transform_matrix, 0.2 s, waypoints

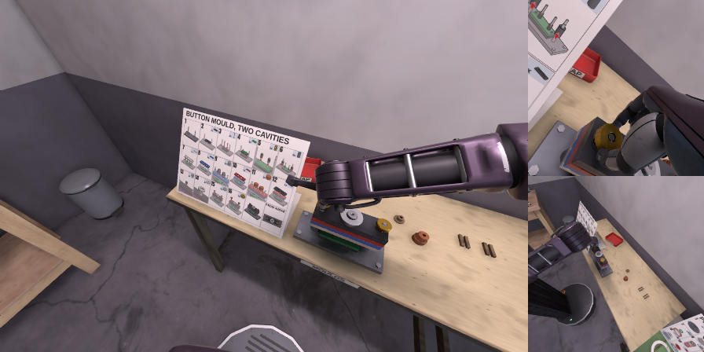R 462 17 152, 1 0 -100, 99 -12 0, 16, tips 12 19 104, 12 58 105, 6 37 53, -8 36 47, -18 35 43. Base. Camera 125 33 562, 63 30 -72, 43 -90 0
matrix: 0.123 0.992 0.005 0.462 0.992 -0.123 0.004 0.017 0.005 0.005 -1.000 0.152; gripper: 0.016; thumb: 0.012 0.019 0.104; index: 0.012 0.058 0.105; middle: 0.006 0.037 0.053; ring: -0.008 0.036 0.047; little: -0.018 0.035 0.043
base: 0.000 0.000 0.000

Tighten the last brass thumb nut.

matrix: 0.351 0.936 0.005 0.460 0.936 -0.351 0.004 0.017 0.005 0.004 -1.000 0.151; gripper: 0.000; thumb: 0.014 0.034 0.100; index: 0.015 0.041 0.100; middle: 0.006 0.038 0.053
